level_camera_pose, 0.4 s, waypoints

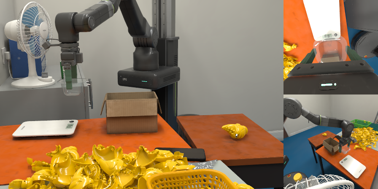R -268 243 1239, 0 100 0, -2 0 100, 100. Camera 425, 0 23 97, 100 2 0
R433561560500600500498500600100

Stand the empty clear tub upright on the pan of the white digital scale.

R408578557500600500499500600095
